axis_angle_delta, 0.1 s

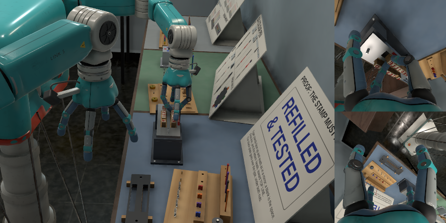R 340 -319 251, 0 0 -100, 0 100 0, 126, tips 0 -73 123, 72 0 123, 0 72 123, -72 0 123. L 471 74 107, -4 -16 -99, 99 12 -6, 7, tips 0 11 122, 80 0 120, 0 -10 122, -79 0 120. Base. Camera 516 -965 678, -5 87 -49, 100 9 5

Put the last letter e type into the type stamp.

right position: 0.0 0.0 0.0
left position: 0.0 -0.1 0.0; rotation: -0.24 0.97 0.00 0.5; gripper: 0.6; thumb: 0.0 0.1 0.0; index: 0.0 0.0 0.0; middle: 0.0 -0.1 0.0; ring: -0.1 0.0 0.0
base: 0.0 0.0 0.0
